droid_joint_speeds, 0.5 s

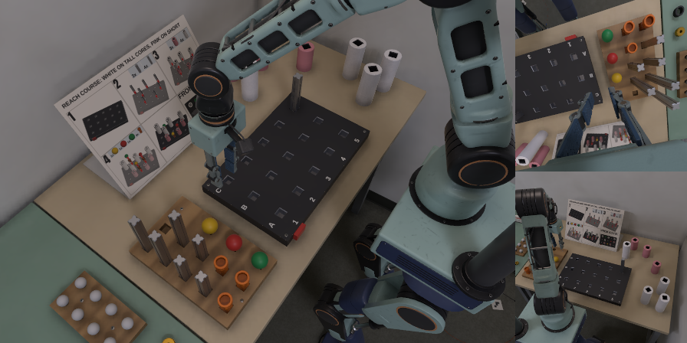R joints -25 23 5 108 -3 50 30, 434 219 212, 0 0 -100, -1 100 0, 36. Torso joints 399. Camera 84 574 929, 33 -46 -82, -80 -59 0

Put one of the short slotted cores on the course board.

[-0.41, 0.32, -0.02, -0.29, -0.02, -0.03, 0.40, 0.74, 0.001]
